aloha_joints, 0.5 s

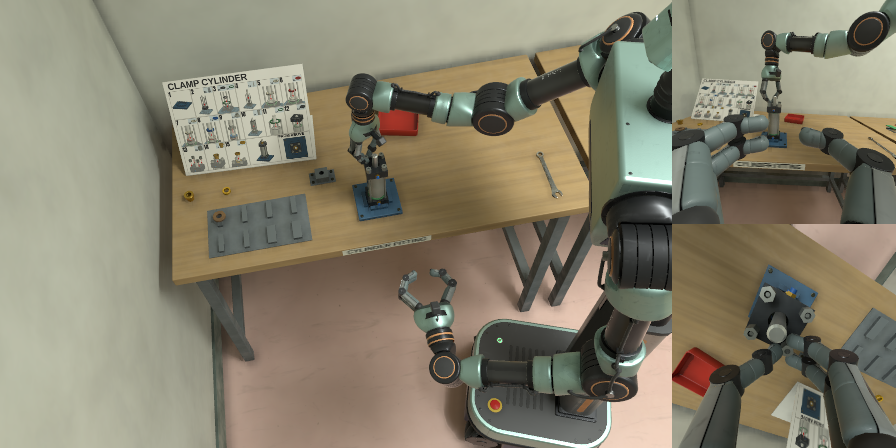R joints 41 3 55 2 -96 -52, 624 -262 1041, 0 0 -100, 63 78 0, 2, tips 0 -10 145, 12 11 147, -12 9 146. L joints -11 11 84 114 -73 -20, 422 94 1080, 37 -92 11, -93 -37 0, 29, tips 0 24 129, 12 -23 131, -12 -23 131. Torso joints 943. Base. Camera 371 761 2317, 19 -52 -84, -97 -21 -9
[-0.187, 0.191, 1.458, 1.982, -1.266, -0.352, 0.23, 0.000, 0.024, 0.129, 0.012, -0.023, 0.131, -0.012, -0.023, 0.131, 0.724, 0.047, 0.957, 0.038, -1.682, -0.915, 0.02, 0.000, -0.010, 0.145, 0.012, 0.011, 0.147, -0.012, 0.009, 0.146, 0.943, 0.000, 0.000, 0.000]

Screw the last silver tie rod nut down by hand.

[-0.187, 0.191, 1.457, 1.982, -1.266, -0.352, 0.23, 0.000, 0.024, 0.129, 0.012, -0.022, 0.131, -0.012, -0.023, 0.130, 0.714, 0.042, 0.976, 0.034, -1.684, -0.299, 0.00, 0.000, -0.008, 0.144, 0.012, 0.009, 0.147, -0.012, 0.007, 0.146, 0.943, 0.000, 0.000, 0.000]
